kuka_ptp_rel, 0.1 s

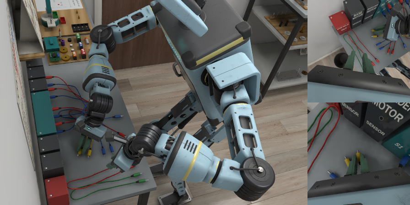R joints 102 -2 -97 76 49 -60 38, 552 139 18, 43 29 -86, 75 -64 16, 11. L joints 99 79 -68 122 88 -65 1, 481 323 176, 36 -32 -87, -66 -75 0, 23. Torso joints 386. Base. Camera 668 898 1110, -32 -62 -72, -94 33 13

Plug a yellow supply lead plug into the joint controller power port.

R: PTP_REL {A1 1.17, A2 0.01, A3 -0.31, A4 0.71, A5 0.88, A6 -0.53, A7 1.01}
R: GRIP(0.0)
L: PTP_REL {A1 -0.17, A2 0.01, A3 -0.12, A4 -0.01, A5 -0.11, A6 0.17, A7 -0.02}
SET_torso({t1 1.1})
